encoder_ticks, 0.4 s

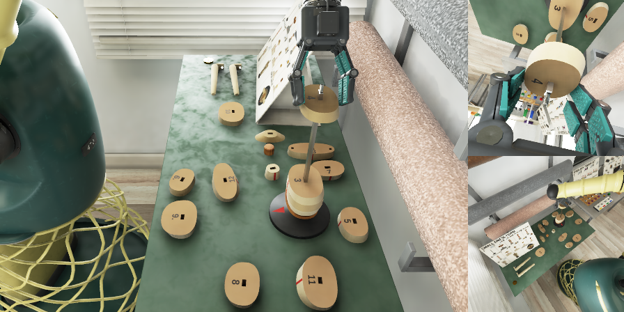R joints 147 2 46 92 123 94 -47, 703 -12 330, 15 -62 -77, 97 23 0, 68. Torso joints 405. Base. Camera 678 -607 698, -16 73 -66, 98 22 1
3726,2073,2577,3096,3448,3123,1514,68,405,0,0,2048

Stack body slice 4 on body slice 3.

3703,2065,2562,3127,3438,3081,1551,55,405,0,0,2048
